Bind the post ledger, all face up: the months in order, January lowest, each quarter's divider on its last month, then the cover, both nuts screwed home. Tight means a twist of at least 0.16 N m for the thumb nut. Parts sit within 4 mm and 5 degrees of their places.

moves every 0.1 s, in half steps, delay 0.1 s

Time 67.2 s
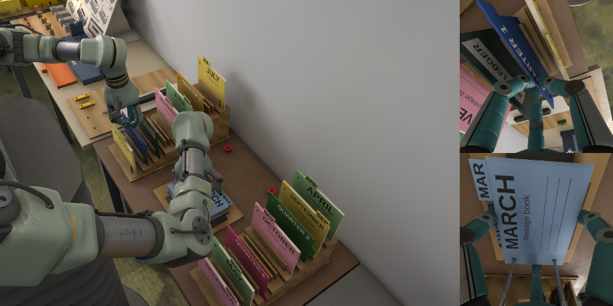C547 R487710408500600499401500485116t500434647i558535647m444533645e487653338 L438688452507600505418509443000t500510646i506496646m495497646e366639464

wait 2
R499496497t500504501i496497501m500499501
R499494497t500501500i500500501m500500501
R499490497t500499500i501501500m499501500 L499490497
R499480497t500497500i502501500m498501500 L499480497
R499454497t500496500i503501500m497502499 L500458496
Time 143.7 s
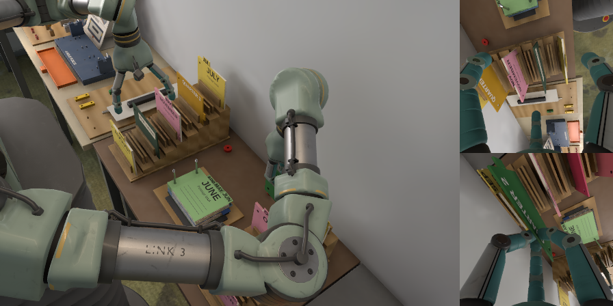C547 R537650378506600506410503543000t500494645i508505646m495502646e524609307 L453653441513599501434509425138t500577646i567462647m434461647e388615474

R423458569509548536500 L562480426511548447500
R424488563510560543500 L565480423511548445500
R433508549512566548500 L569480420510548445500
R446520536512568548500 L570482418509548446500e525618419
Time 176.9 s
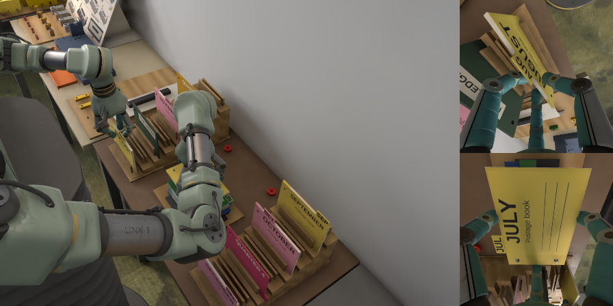C547 R488694407499600501400499491119t500435647i557536646m440536647e493649338 L430692446507600505418509443020t500518647i516491647m484491646e359643460

R499556497 Lt500495500i495503500m504502500
R499540497 Lt500495500i495503500m504502500
Lt500495500i495503500m504502500
Lt500500499i494504499m504503500
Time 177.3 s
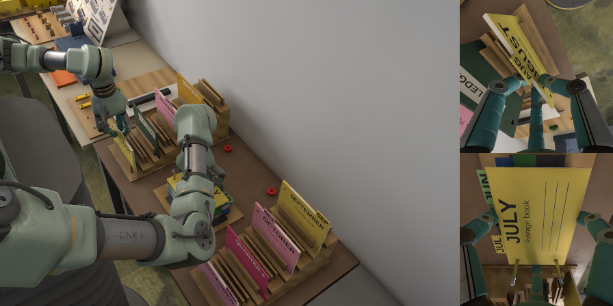C547 R488703407499600501400499491119t500435647i557536646m440536647e488653337 L430692446507600505418508443011t500513647i511493647m488493647e359643460

Lt500500499i494504499m500501500
Li494505498
Lt500487495i488508492m512507493
Lt500478488i477514481m524514483
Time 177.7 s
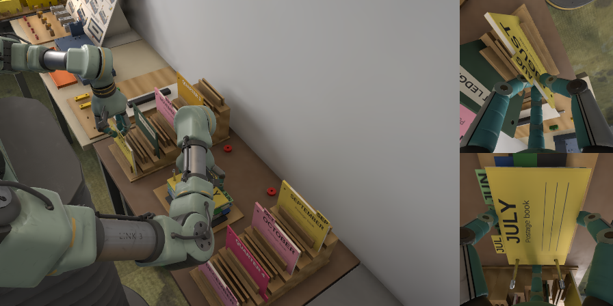C547 R488704408499600502400499491119t500435647i557536647m440536647e488654337 L430692446507600505418508443007t500514647i507495647m489494647e359643460

Lt500471482i471518471m530517474
Lt500473483i472518473m527517476
Li473518474
R500498496
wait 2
L501494498
R500498496 L503494499
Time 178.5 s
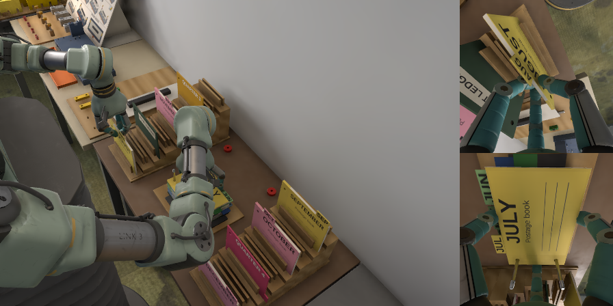C547 R488704407499600502400499491119t500435647i557536646m440536647e488654336 L430692446507600505418508443001t500511646i504495646m494495645e359643460

hold
hold
hold
hold
R500496496t500505501i495495501m500499500
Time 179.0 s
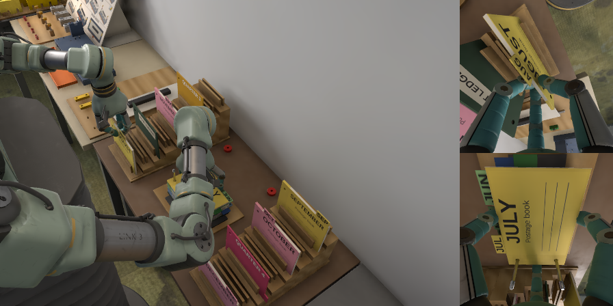C547 R488704407499600502400499491119t500435647i557536647m440536647e488654336 L431692447507600505418508443001t500511646i504495646m494495645e359643461

R500494496t500499500i500500501m501500500
R500492496t500498500i501501500m499501500 L499490497e502504496
R502482496t500498500i503501500m498502500 L500480496
R502456496t500497500i504501500m496502500 L501458494
R500424496501498498500t500491500i509503500m493504500 L504432491
R504394487506492496500t500485499i514506498m488506497 L512400481
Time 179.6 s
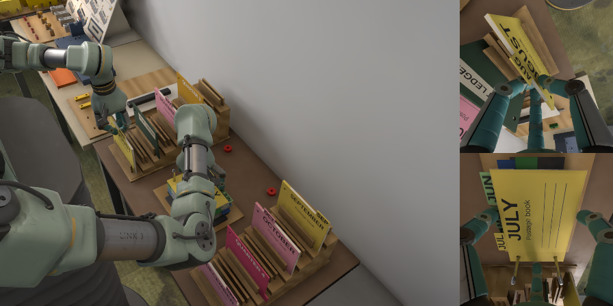C547 R489702407499600501400499491126t500432647i559538647m437538647e489653336 L431690446507600505418508443001t500511646i504495646m494495645e360643461

R509378473511484492500i511504498m491504498e561452481 L522376469498498499500
R518384451521470484500t500492498m496501499e561468445 L537362453498496499500
R526398430529458477500m499500500e550492413 L553360439496492500500
R532414413537448471500i501500500e533516385 L577378431487482503500
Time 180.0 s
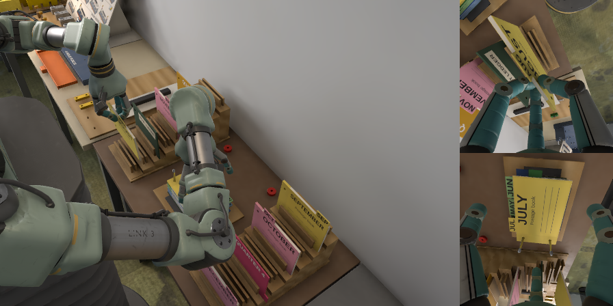C547 R490684404504600508402506482142t500416646i572543645m426543645e497646333 L435672442508600504419509442000t500511646i504495645m494495644e367632468

R533424407540442469500i501500500 L600402429479470503500
R524426420541440467500 L619434436467456504500e631464492
R511426441542440465500 L626456444460446505500e614492476
R492420476542440465500 L617472458455440505500
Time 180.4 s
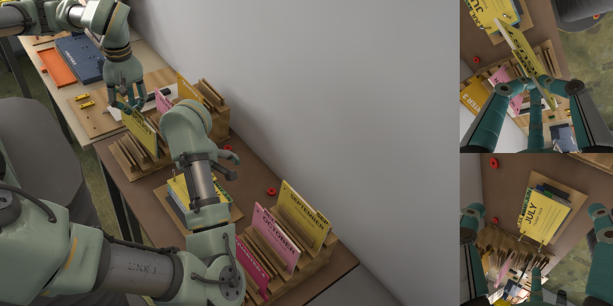C547 R495674393513595529411524460142t500415645i573543645m426543645e501650315 L447658433506600497426503432000t500511646i504495645m494495644e388620472

R475416505544440466500 L602480470453436504500
R460412527544440466500 L584486484452436503500
R454414539544440466500e464534500 L572488491452436503500
R457430550544440466500 L565488494453436501500
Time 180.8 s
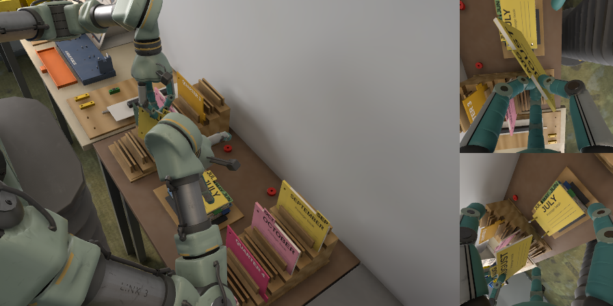C547 R493661392516583554433549444142t500415645i573543645m426543645e498654306 L464655427508597476452482414000t500511646i504495645m494495644e399621469

R463450560543442468500 L563488495454436502500e504536482
R477480569540444469500 L558488495456438503500e504536482
R489502572537450469500 L552490494461446503500
R496516563532460476500 L539492497470458503500
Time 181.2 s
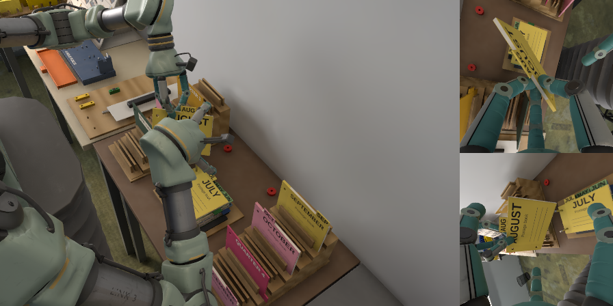C547 R487652402507565576465573441142t500415645i573543645m426543645e491660306 L475653425519587455486457411001t500511646i504495645m494495644e400626466

R500516549525470481500 L526494497479472501500
R499512529 L514496498489484499500
R499504515508490493500 L504496496
hold
